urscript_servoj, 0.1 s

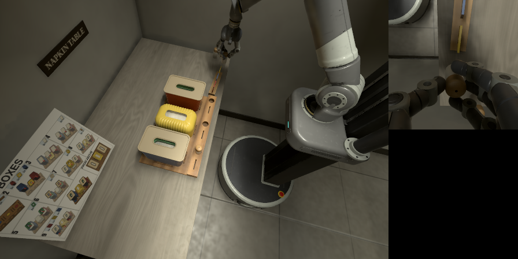R joints 25 41 -24 96 7 55 -72, 491 -394 140, 1 -1 -100, 100 -1 1, 27, tips 0 -23 175, 30 5 176, 0 27 178, -30 4 176. Torso joints 779. Base. Camera 489 553 836, 7 -48 -88, -96 -26 7
servoj([0.4281, 0.7186, -0.4241, 1.6678, 0.1198, 0.9670, -1.2584])
rq_move(210)
set_thumb([0.000, -0.023, 0.175])
set_index([0.030, 0.005, 0.176])
set_middle([0.000, 0.027, 0.178])
set_ring([-0.030, 0.004, 0.176])
set_torso([0.779])
set_base([0.000, 0.000, 0.0000])

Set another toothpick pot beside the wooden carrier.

servoj([0.3966, 0.6336, -0.4063, 1.7463, 0.0604, 0.9652, -1.3326])
rq_move(235)
set_thumb([0.000, -0.017, 0.174])
set_index([0.030, 0.006, 0.176])
set_middle([0.000, 0.019, 0.176])
set_base([0.000, 0.000, 0.0001])
